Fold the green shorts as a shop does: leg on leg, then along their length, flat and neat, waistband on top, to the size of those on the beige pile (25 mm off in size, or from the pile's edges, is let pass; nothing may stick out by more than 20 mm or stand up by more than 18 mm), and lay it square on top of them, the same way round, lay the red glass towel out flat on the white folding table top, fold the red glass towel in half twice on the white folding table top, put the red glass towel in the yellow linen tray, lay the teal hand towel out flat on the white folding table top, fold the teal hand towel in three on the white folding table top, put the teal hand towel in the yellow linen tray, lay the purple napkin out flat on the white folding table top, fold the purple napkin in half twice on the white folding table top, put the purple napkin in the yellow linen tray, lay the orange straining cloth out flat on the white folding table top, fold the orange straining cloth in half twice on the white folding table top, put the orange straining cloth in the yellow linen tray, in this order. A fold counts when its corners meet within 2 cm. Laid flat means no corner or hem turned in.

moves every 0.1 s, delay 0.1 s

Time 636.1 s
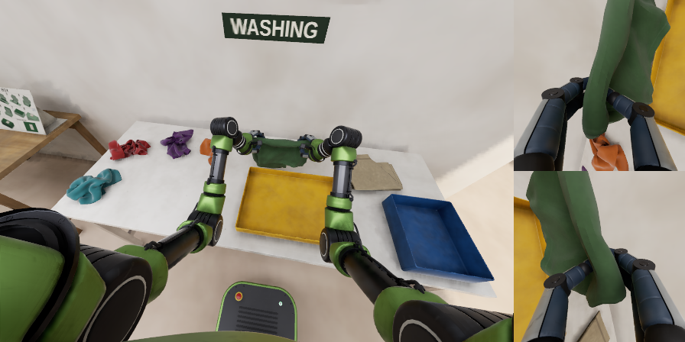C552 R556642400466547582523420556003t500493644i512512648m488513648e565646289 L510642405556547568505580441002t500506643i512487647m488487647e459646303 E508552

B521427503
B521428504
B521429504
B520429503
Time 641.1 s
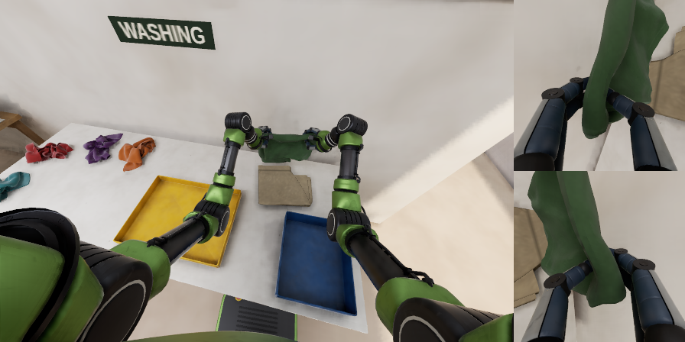C552 R560643406461549578518421559003t500493644i512512648m488513648e568635293 L514643408550550571508579439002t500506643i512487647m488487647e462639303 E508552

R506507521499497499500 L506507518499496501500
R503510519498498499500 L503510518498498501500
R501513517498499499500 L502514516498499502500
R500516514497500498500 L500517513497499502500
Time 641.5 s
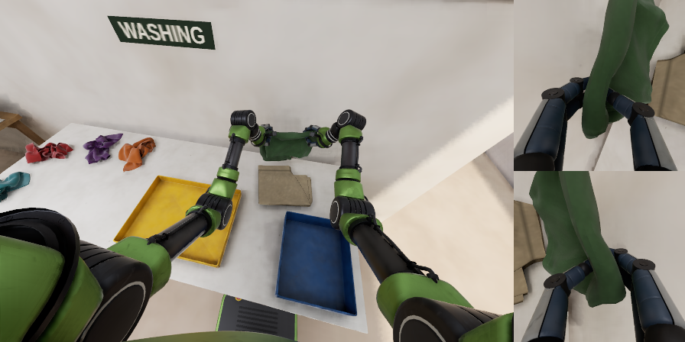C552 R562647414458551575515422561003t500493644i512512648m488513648e570628300 L516647415547552572510578438002t500506643i512487647m488487647e465635307 E508552

R499519510497500498500 L499520510497499502500
R499521504497501498500 L498521504497500502500
R499522498497501498500 L498522498
R499522493 L499522493498500502500
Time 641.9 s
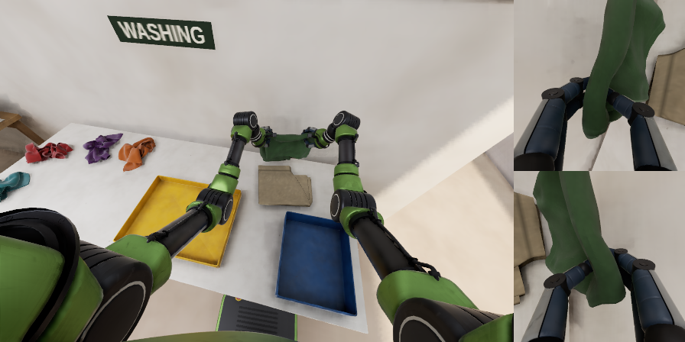C552 R562654417459555573513424564003t500493644i512512648m488513648e570623303 L516654418546555570508575435002t500506643i512487647m488487647e465632310 E508552

R499522490498500498500 L499522490
R500521488498500498500 L499521488498500502500
R500520487498500498500 L499521486498500502500
R499520485498500498500 L499520485497500502500
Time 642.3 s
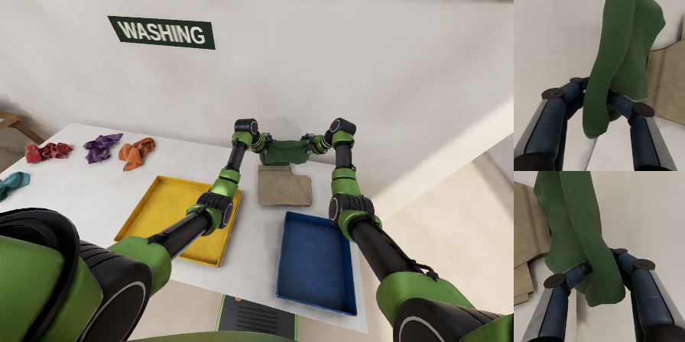C552 R562662415460557572512426566003t500493644i512512648m488513648e569626301 L516662415545558568506574433002t500506643i512487647m488487647e465635308 E508552

R499519484498500498500 L499519484
R499518482498499498500 L499518482498500502500
R499516481498499498500 L499517481498500502500
R499515480498500499500 L499515480498500502500
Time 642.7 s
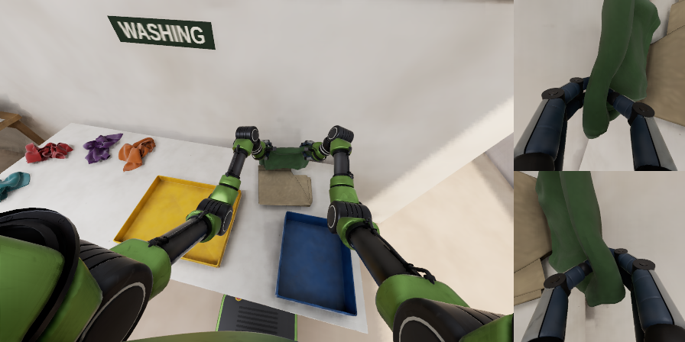C552 R561669409461560570509427568003t500493644i512511648m488513648e569630297 L516669410543560567505573431002t500506643i512487647m488487647e465638304 E508552

R499513480498500499500 L499515480
R499511482498500499500 L499512482499500501500
R499507485 L499508485499501501500
R500504490499500499500 L499504491
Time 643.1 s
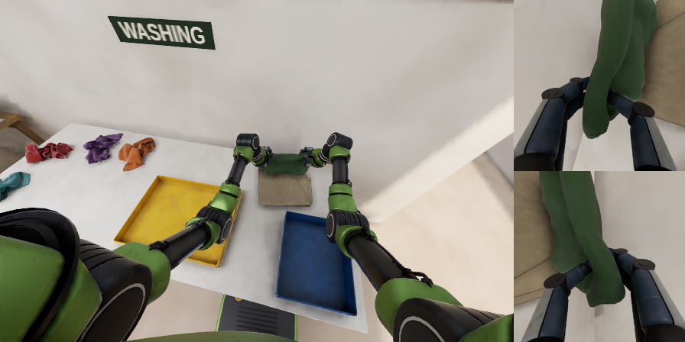C552 R561674403462562569508428569003t500493644i512511648m488513648e568635293 L516674404542562566503571430002t500506643i512487647m488487647e464642299 E508552

R500501495 L499501495
hold
hold
hold
